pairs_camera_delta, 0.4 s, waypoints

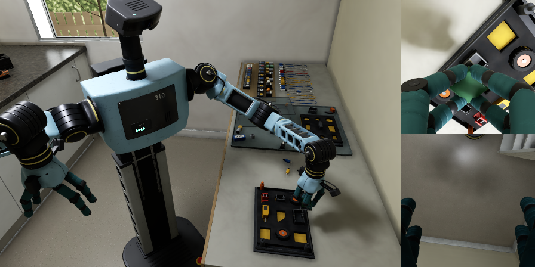R -319 163 651, 5 82 57, 100 -3 -4, 112, tips 19 -66 131, 19 66 131, -19 66 131, -19 -66 131. L 359 231 968, 5 81 58, -82 36 -44, 0, tips 19 8 129, 19 -8 129, -19 -7 130, -19 9 129. Base. Camera 881, -5 -82 -58

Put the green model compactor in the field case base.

R: position x=-1 y=+0 z=+0 rotation rx=+0.0 ry=+0.0 rz=-0.1 thumb thumb_x=+0 thumb_y=+0 thumb_z=+0 index index_x=+0 index_y=+0 index_z=+0 middle middle_x=+0 middle_y=+0 middle_z=+0 ring ring_x=+0 ring_y=+0 ring_z=+0 | L: position x=-24 y=+60 z=-42 rotation rx=-0.4 ry=+0.9 rz=+0.0 thumb thumb_x=+0 thumb_y=-8 thumb_z=-4 index index_x=+2 index_y=+13 index_z=-6 middle middle_x=+2 middle_y=+13 middle_z=-6 ring ring_x=+2 ring_y=-14 ring_z=-7 | base forward=+0 left=+0 turn_left=+0.0
